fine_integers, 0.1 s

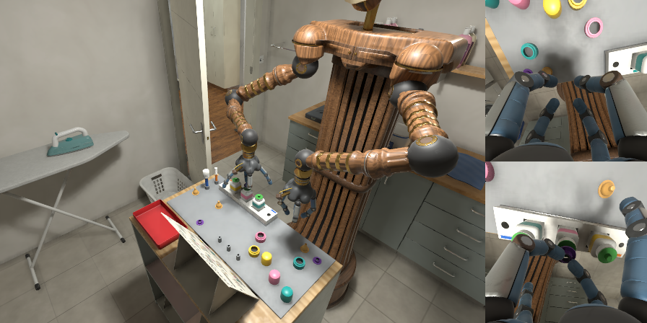R 459 -232 143, 0 0 -100, -57 -83 0, 15, tips 0 -17 163, 121 0 174, 0 18 163, -122 0 175. L 478 93 194, 0 0 -100, 55 -83 0, 47, tips 0 34 179, 34 0 179, -1 -33 179, -34 0 179. Base. Camera 1236 554 1058, -56 -60 -57, -74 67 2
45873,-23234,14309,-30003,9291,-3,1523,0,-1687,16290,12126,-6,17407,-14,1796,16313,-12157,-27,17468,47770,9342,19415,30031,9095,33,4702,0,3351,17877,3404,-30,17883,-57,-3310,17903,-3359,14,17886,0,0,0

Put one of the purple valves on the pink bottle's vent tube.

46113,-23247,13933,-30002,9287,0,73,0,-1340,15990,12172,-6,17390,11,1241,15961,-12119,-26,17488,47768,9352,19416,30031,9095,32,4714,0,3359,17876,3415,-38,17879,-57,-3235,17894,-3368,14,17882,0,-1,4
